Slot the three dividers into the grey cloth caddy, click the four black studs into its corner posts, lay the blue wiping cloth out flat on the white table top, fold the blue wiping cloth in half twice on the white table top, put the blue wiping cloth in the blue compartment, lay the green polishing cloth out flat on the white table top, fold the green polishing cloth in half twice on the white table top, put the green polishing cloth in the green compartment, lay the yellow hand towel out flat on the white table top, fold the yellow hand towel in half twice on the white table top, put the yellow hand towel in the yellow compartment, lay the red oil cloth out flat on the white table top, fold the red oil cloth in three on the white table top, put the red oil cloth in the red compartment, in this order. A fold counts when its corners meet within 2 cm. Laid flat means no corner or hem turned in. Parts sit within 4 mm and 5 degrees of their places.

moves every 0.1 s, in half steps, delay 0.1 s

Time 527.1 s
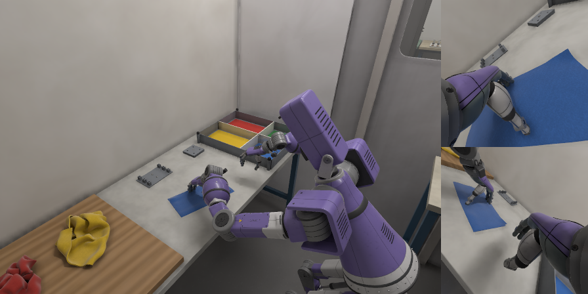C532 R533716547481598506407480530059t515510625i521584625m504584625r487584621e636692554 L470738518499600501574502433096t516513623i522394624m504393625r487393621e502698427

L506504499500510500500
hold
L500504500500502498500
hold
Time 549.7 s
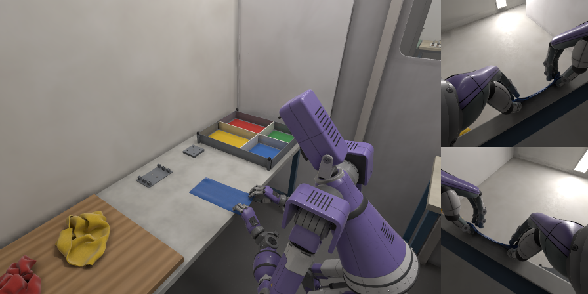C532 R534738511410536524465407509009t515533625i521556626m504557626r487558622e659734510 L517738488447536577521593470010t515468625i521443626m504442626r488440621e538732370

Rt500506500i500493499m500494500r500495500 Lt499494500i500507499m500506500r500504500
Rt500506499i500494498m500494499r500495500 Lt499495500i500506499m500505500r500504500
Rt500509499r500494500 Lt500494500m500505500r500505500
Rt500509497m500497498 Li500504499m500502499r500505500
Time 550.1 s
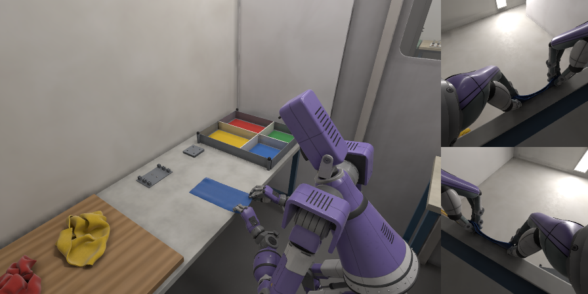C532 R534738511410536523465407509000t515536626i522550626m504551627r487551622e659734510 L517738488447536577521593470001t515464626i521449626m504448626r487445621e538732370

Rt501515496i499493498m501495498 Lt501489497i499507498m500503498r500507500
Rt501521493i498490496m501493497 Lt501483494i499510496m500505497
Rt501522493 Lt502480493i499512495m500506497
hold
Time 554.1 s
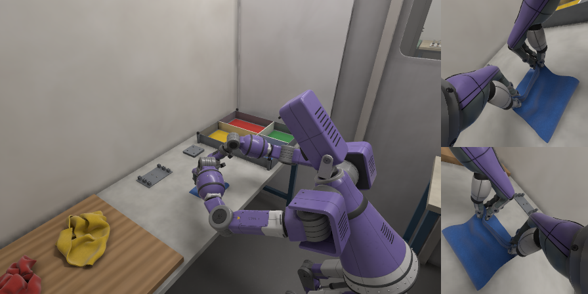C532 R484723543501600499401501516000t516537626i522550626m503547625r487547622e581693538 L471724520501600500548499412000t516464626i523450625m504452625r487453621e499691426

R492510512501500494500 L488514501
R498506509
hold
hold
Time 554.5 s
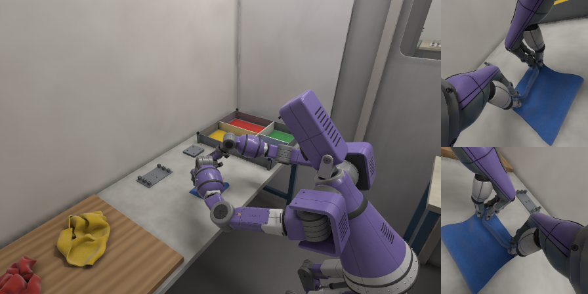C532 R482725544505600498401505515000t516537626i522550626m503547625r487547622e576691535 L470726521503600497548496412000t516464626i523450625m504452625r487453621e500690431

R500508510502504500500 L492506500
R497512513502504502500 L488512503
R493518514 L482516504498498500500
R491522516502504502500 L480520504500496502500
R490524521502504502500 L477520505500496502500
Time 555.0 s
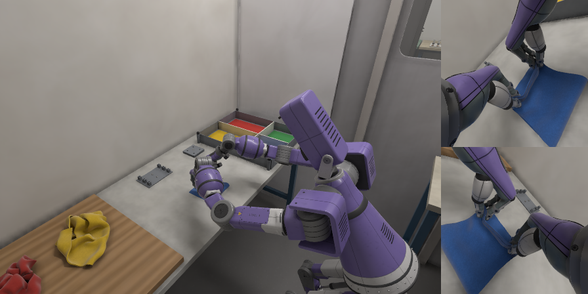C532 R481727545504600499401504516000t516537626i522550626m503547625r487547622e576691534 L468728522503600496548496413000t516464626i523450625m504452625r487453621e501690432

R491524523503504503500 L477522505
R491522523 L479520505500496502500
R490524521502504502500i498488495m501496498 L480520504
R492520518 L480518502498496502500
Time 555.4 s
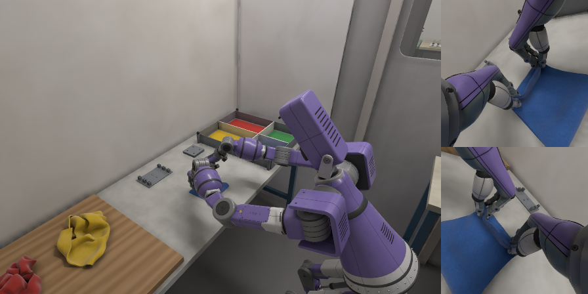C532 R478731548502600499402502517000t516537626i522550626m504547625r487547622e574691532 L464731525502600498550497414000t516464626i523450625m504452625r487453621e503690436

R495516515502502502500 L484514500
R499510513502502502500 L489510496
hold
hold
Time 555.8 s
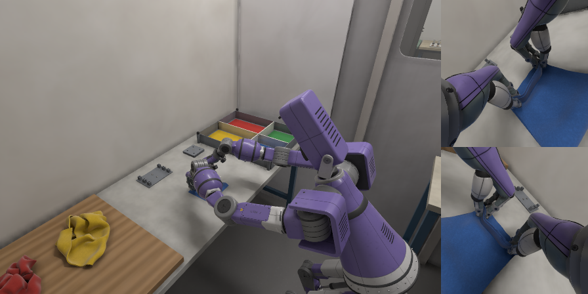C532 R476733550500600500402500518000t517537626i522550625m504547626r487547622e572691530 L462733526502600498551497414000t516464626i523450625m504452625r487453621e504690438

hold
R500506510502504502500t500519493i498491496m500497498r500501500 L491506498502498502500t500481493i497510496m500502499r500499500
R496504511503506505500t499514496i498495498m500500499r500502500 L488504501505496505500t500486496i498506498m500500499r500497500
R494506510504506507500t499502498i499505500m500508500r500508500 L488504501505494505500t499497498i499495500m500492501r500492500
R494506510502506508500t499505499i499503501m500504500r500504500 L490504502505494505500t499495498i499497500m500496500r500495500e495502489
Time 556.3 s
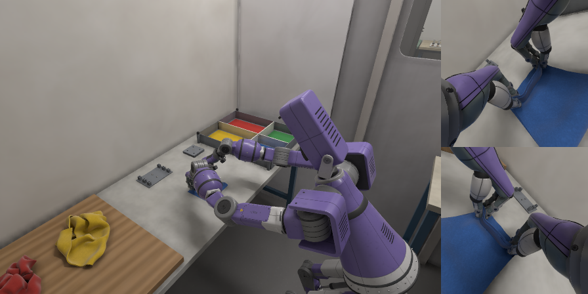C532 R475733550497600500402497520000t516537626i522550625m504548625r487548622e573692530 L461733526501600501552500415000t516464626i522449626m504452625r488452621e504691438

R493504508502504508500t499500498i499508499m500509500r500508500 L491502504505496505500t499501498i499493499m500491501r500492500
R493502506504504507500t499503498i499505499m500502500r500502500 L491500506508496507500t499497498i499496498m500498500r500498500
R491500504504504507500t499496498i499510497m500507500r500507500 L493500508508496507500t499503498i499491496m500494500r500493500
R493500504501504506500t499490500i500512499m500510500r500509500 L495502507507496505500t500509500i500488499m500491500r500490500
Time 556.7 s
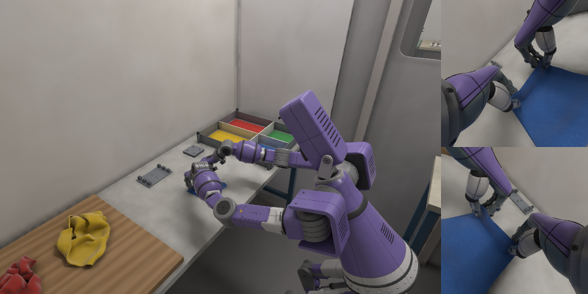C532 R473734551492600502403491523003t515538624i521556625m504556625r487555622e574694531 L459734528496600505555506417003t515462624i521445625m504444625r487444621e503691436

R494500501t500484501i501514501m500514500r501510500 L497500505t500515501i500486501m500486500r500485500
R498502500500502502500t500482501i501514501m500517500r501513500 Lt500518501i501485502m500483500r500483500
Ri500510501r500511500 Lt500514500i500489501m500487500
Ri500506500r500511500 Lt500508500r500493500
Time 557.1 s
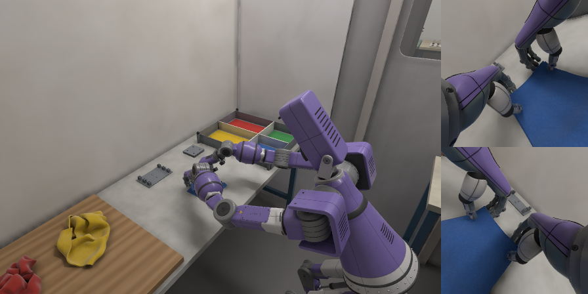C532 R472734552489599503404488525032t515524625i521571625m504570625r488566622e574694531 L458734529494599508557510418031t515476624i521429625m504430625r487429621e503692436

Li500498500
R500496500t500498500m500501500r500504500 L500498500t500502500i500499500m500499500r500498500
R500492502m500501500 L500494500
R502484502t500498500i500502500m500502500r500502500 L502486498t500502500i500498500m500498500r500498500
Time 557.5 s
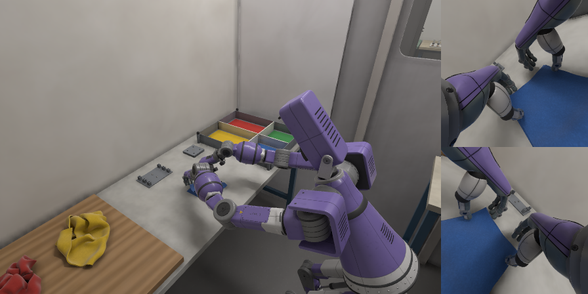C532 R472734552489599503404488525045t515517625i521577625m504577625r488577622e574694531 L458733529494599508557510418046t515484624i521423625m504423625r487422621e503692436

R504478501 L503478493
R513474501t500497500i500503500m500503500r500503500 L501472485500498500500t500503500i500497500m500497500r500497500
R529474502500504500500e528500526 L501472469500494500500
R546476504500510498500t501496500i500504500m500504500r500504500 L502470454500492500500t500504500i500496500m500496500r500496500
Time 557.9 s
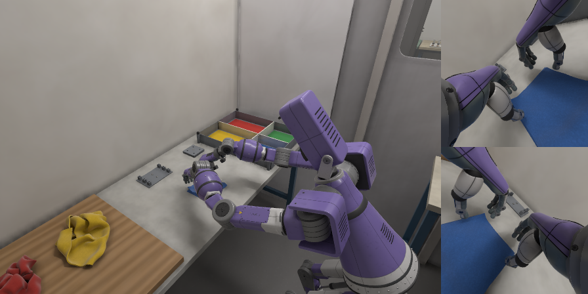C532 R474729552488599503404488525049t514515625i521579625m504579625r488579622e575693532 L459729527494599508557510418050t515486624i521421625m504421625r487420621e502691434

R561474505499512496500 L503470440500490500500
R561478507497512497500t500496500i500503500m500503500r500504500 L505478438500488498500t500503500i500497500m500497500r500497500
R549484508498510498500i500502500 L503484448500490498500
R532492505 L501490467500494500500
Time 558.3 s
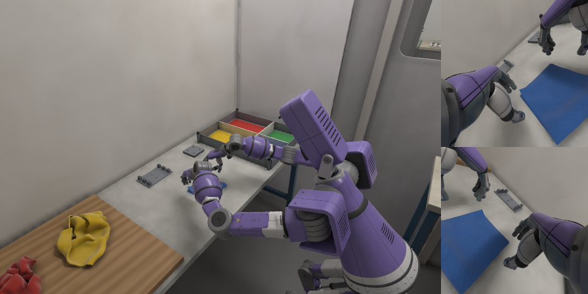C532 R485724553490599504406489533057t515511625i521583625m504583625r488583622e586696540 L459723515493599508563511423057t514489624i521417625m504417625r487416621e498691421

R515498503500502498500 L501496485
hold
hold
hold
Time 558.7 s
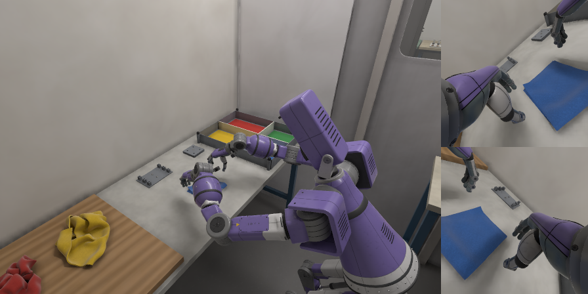C532 R490723554491599504407490535060t515509625i521584625m504584625r488585622e589696542 L460722511493599508565511425059t514490624i521416625m504416625r487415621e497692417

R489500488500494498500t500497500i500504500m500504500r500503500 L499498486
R476502477499486496500i500503500 L497496470
R465506461499478496500t500492500i500508500m500508500r500508500 L495496452
R457508452499472494500t500497500i500502500m500503500r500503500 L497494441
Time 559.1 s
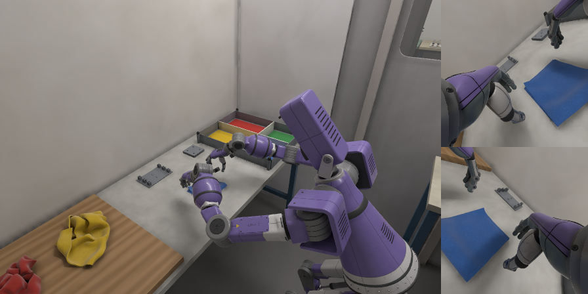C532 R487723552492600503405492530065t515507625i521587625m504587625r488587622e586696540 L459721508493599508565511425059t514490624i521416625m504416625r487415621e497692414

R456510448498468492500t500493500i500506500m500507500r500507500 L502492436
R456512450499470494500t500497500i500503500m500503500r500503500 L510490434e495492433
R462514457499476496500t500492500i500509500m500508500r500508500 L524488433500502500500
R469514464500482498500t500497500i500504500m500503500r500503500 L538488432502504502500
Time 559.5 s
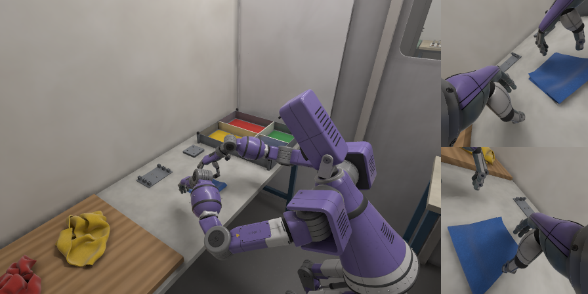C532 R478725541497600500400497509078t515500625i521593625m504594625r488594622e576692534 L460720494493599508565511425059t514490624i521416625m504416625r487415621e496692400

R470514468500484500500t500493499i500507500m500508500r500507500 L551488433502504502500
R471516470500486500500t500496500i500503500m500504500r500504500 L558490438502504502500
R475516471502488498500t500492499i500507499m500508500r500508500 L557490444502504502500
R480518474502490498500 L553490451502504500500
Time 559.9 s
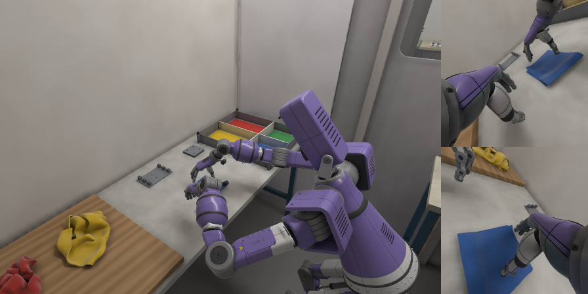C532 R471728533498600500400498496093t514493624i521602626m504601626r488601622e569690527 L470717480491599511563514423059t514490624i521416625m504416625r487415621e498691383

R490522484500494500500 L536492469
R497524495 L521498485500502500500
R498524500 L515500493
R498520500 L510500492
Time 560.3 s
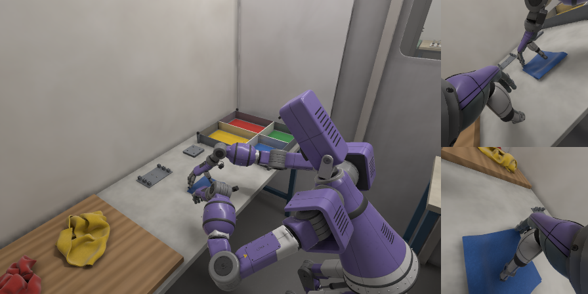C532 R469733530499600500400499491096t515488623i521604625m504606626r488607622e566690522 L479715473490599512561516422059t514490624i521416625m504416625r487415621e501689374

R500518500 L508500492
R500514500 L507500496
hold
L502502500
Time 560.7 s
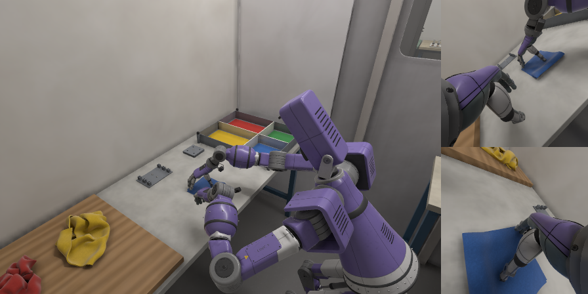C532 R468737530499600500400499491096t515488623i521604625m504606625r488607622e565691521 L481715471490599512561516422059t514490624i521416625m504416625r487415621e501689373

Rm501500500
L500500500
R502502502
R513502501
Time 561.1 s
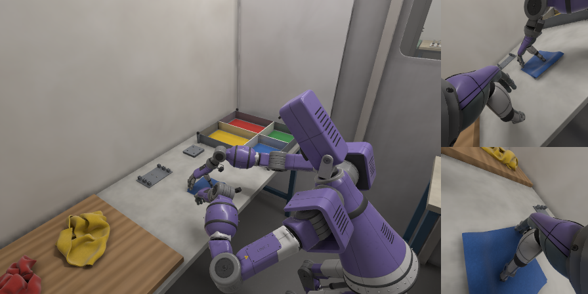C532 R468737530499600500400499491096t515488623i521604625m504606625r488607622e566691521 L481716471490599512561515422059t514490624i521416625m504416625r487415621e501689373

R527502500
R541502499e545528543
R551504499 Le498494498
R557504498
